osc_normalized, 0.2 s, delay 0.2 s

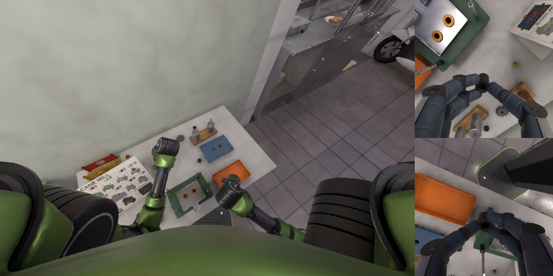R 229 -103 261, -4 4 -100, -87 50 5, 9, tips 0 -14 145, 12 13 146, -12 11 146. L 375 216 277, -3 -4 -100, 35 94 -5, 8, tips 0 14 145, 12 -14 146, -12 -9 146. Base. Head 0 60. Camera 98 0 1024, 50 0 -87, 0 -100 0

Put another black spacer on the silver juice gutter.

[0.000, 0.000, 0.000, 0.000, 0.000, 0.000, 1.00, 0.000, 0.000, 0.000, 0.000, 0.000, 0.000, 0.000, 0.000, 0.000, 0.000, 0.000, 0.000, 0.000, 0.000, 0.000, 1.00, 0.000, 0.000, 0.000, 0.000, 0.000, 0.000, 0.000, 0.000, 0.000, -0.012, -0.016, 0.093, 0.000, 0.000]
